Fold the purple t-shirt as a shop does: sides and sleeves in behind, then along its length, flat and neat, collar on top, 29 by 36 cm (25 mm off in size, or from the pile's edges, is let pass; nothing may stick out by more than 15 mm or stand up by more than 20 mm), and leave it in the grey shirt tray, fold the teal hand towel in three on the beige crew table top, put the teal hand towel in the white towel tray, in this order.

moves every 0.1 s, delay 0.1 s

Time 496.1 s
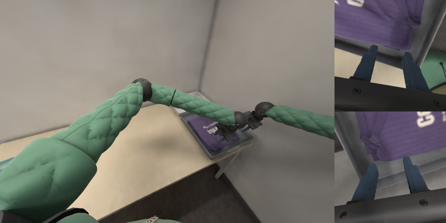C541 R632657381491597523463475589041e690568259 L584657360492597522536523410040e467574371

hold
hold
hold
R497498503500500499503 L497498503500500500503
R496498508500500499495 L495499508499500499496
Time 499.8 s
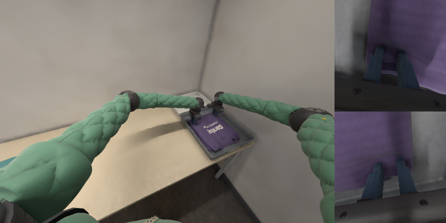C541 R614684444509599509461495592022e644585324 L558684420498600505537505407022e448591369

R499461490 L501461492e500484503
R499460491 L501461492e502484503
R499469492 L501468493e505489502
R498482496 L501482496e508497500
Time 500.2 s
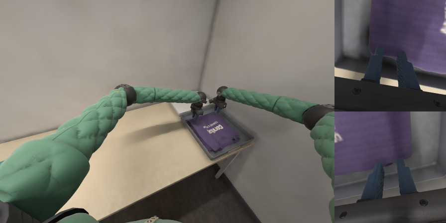C541 R614669441509599510461495592022e651578320 L559670418498600505537505407022e444582371

hold
L499499500
hold
R499497498500500500505 L499498498500500500504
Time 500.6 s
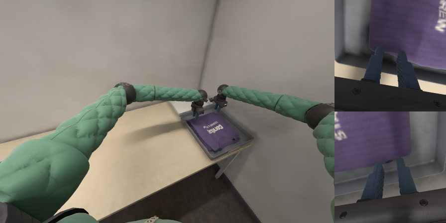C541 R613667440509599509461495592022e652576320 L559667417498600505537505407022e444580372

R499496498500501500500 L501499498
R499497498500502500504 L503500497500500499509
R499498497500504500500 L507502497
R500499496500505500500 L509504497500500500514
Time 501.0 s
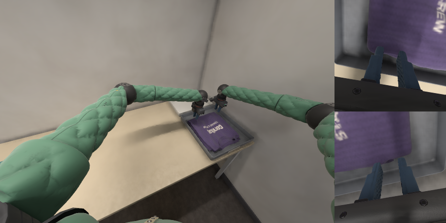C541 R613667440509599509463495593026e652576320 L560667417499600504537505407022e445581372

R500499496500507501500e492505506 L513506496
R500499495501509501503e493504506 L514507496501500500513
R500498494501511501500 L515508495
R500499493500512501505 L514508495500500500505
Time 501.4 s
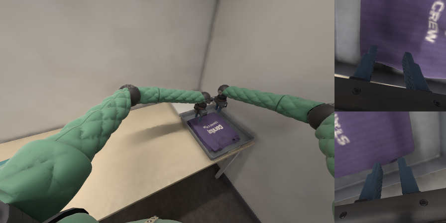C541 R614667438509599509474494596026e652575319 L566671416498600505537505407041e450583371

R500499493500513502500 L513509494
R500500493500515502500 L511510495500500500505
R501500492500516502500 L509510495
R501499492500516502503 L507509496
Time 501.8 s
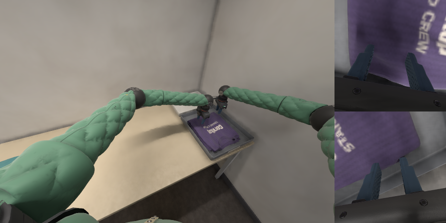C541 R614668436508599507494494600031e654576317 L572676414498600505537505407051e456586370

R501499491501517502500 L503511496
R501499491501518502500e497505502 L501514496
R501500491500518502500e496505503 L500516496
R500499492500518503503e496506503 L500515497e514512495
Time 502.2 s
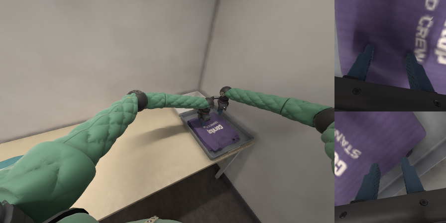C541 R615668433507600506519493598034e656577315 L573681413498600505537505407051e458590369

R500501491500519503500 L499513498
R501500490500519502500 L499508499
R502501490500519502500 L499504498
R502501490500519502504
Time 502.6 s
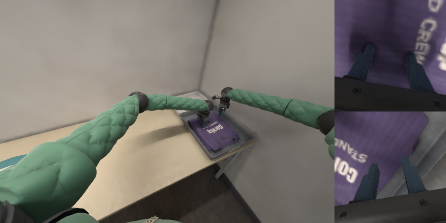C541 R616669429504600505544494590037e658577313 L573686413498600505537505407050e460592368

R501502491500519503500
R500501492501518502500 L499501498
R501501492501517502500e498506501 L499497496
R501501492500517502503e498505500 L500492493
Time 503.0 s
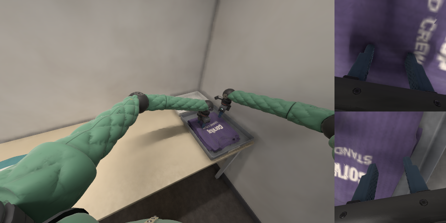C541 R616670426502600505566495575041e660579310 L573686413498600505537505407050e460592368

R501501492500516502500e497506502 L501485487
R500501492500515502500 L502480483
R500501493500514502500 L503480479
R500502493500513502503 L504485475
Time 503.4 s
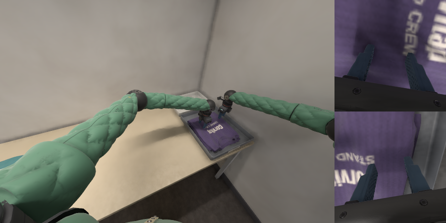C541 R617672423500600504582497558044e662579307 L574680407498600505537505407051e458589369

R500503494501511501500 L505493468e507501499
R500503495501510501500 L506499463
R500503496500508501500 L505505470
R500503496500507501503 L502509483
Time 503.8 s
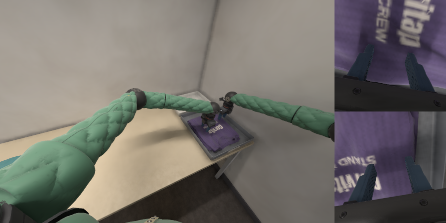C541 R618673422499600505590499544047e664581305 L577678395498600505537505407051e457587370

R499502497500505501500 L500513493
R499503498500503500500 L499515495
R499507499 L499513496
R499512499 L499510497
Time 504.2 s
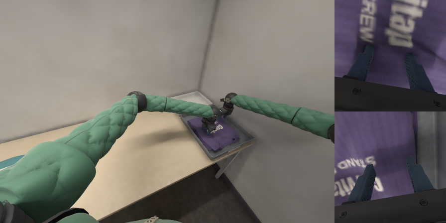C541 R618676421498600505592500538050e664582305 L577684392498600505537505407050e458591369

R499516499e489511510 L499505498
R499519499e488513510
R499517499e489512509
R499513499
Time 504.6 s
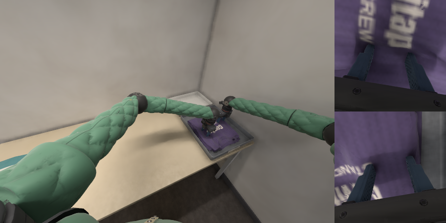C541 R618684421498600505592500538050e663585306 L577686392498600505537505407050e458593368

R500505499 L499497495
L499493493
L499494494
hold
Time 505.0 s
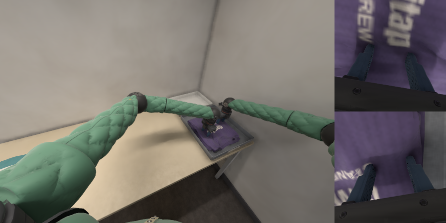C541 R618686421498600505592500538050e662586306 L577684390498600505537505407050e458592368

hold
hold
L500490492e506496500
R499499499 L501482485
R498495500 L501480481
